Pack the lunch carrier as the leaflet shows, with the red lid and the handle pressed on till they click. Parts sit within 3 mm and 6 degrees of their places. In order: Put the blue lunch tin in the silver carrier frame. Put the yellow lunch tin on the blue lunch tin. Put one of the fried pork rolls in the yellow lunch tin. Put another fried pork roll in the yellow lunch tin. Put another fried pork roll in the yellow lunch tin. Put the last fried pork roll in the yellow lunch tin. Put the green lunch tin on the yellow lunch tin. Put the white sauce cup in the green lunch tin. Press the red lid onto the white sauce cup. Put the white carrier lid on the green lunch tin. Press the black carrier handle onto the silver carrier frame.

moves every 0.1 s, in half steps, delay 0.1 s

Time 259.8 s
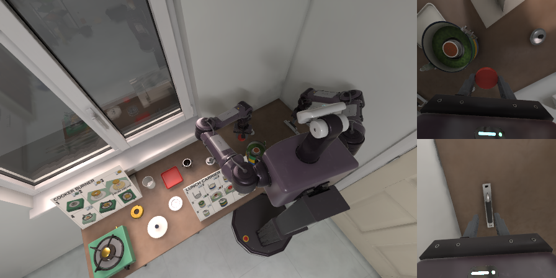C558 R641818469500600500412500452035e663701413 L533791422500600500402500518051e481695377

hold
hold
hold
hold
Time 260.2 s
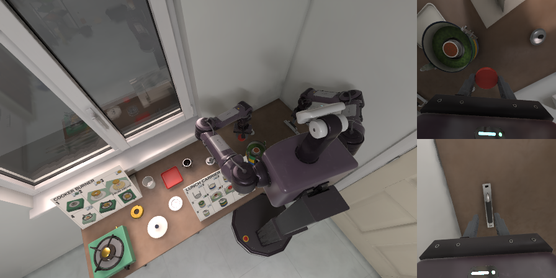C558 R641818469500600500412500452035e663702413 L534791422500600500402500518051e481695377

hold
L516496487
L537494476500502500500
L558494459500508500500e529486518
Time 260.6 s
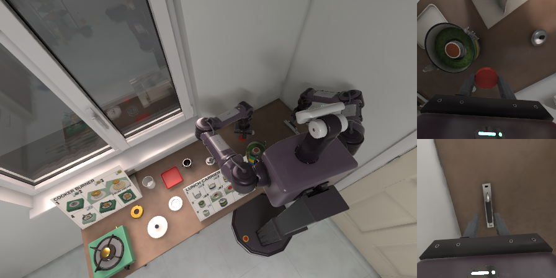C558 R641818469500600500412500452035e663702413 L536790421500600500402500518051e481696377

L570498444500512500500e532482519
L573508440500512500500
L568522445500510498500
L550524459500506498500
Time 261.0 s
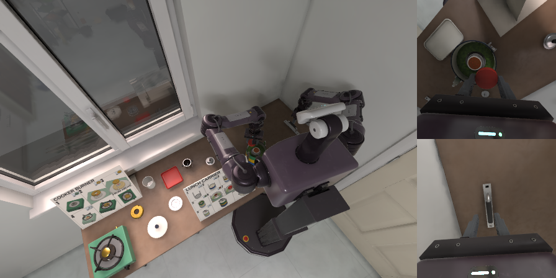C558 R641818469500600500412500452035e663702413 L552791410500600500403500526051e488694381

L530520472
L512512485
hold
hold
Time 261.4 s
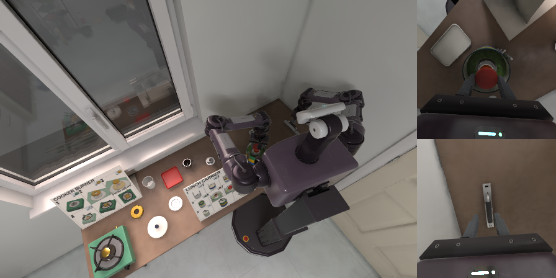C558 R641818469500600500412500452035e663702413 L558795405501600500404501527051e493698383

hold
hold
hold
L497498497
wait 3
L500516498
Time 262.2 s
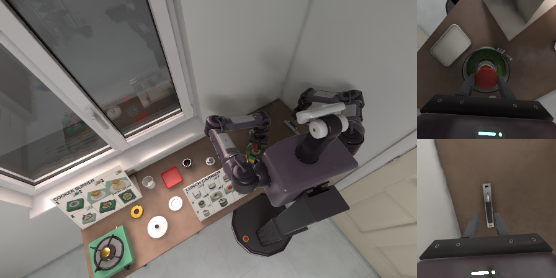C558 R641818469500600500412500452035e663702413 L557795405501600500404501527051e492698382

L502534499
L503538497
L500534498
L499526496
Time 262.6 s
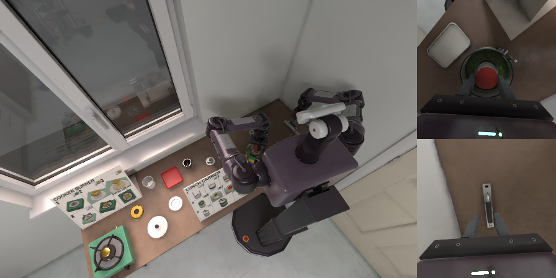C558 R641818469500600500412500452035e663702413 L558801405501600500404501527051e494702383

L499516498e510502502
L499512498e508502502
L499510498
L499512496
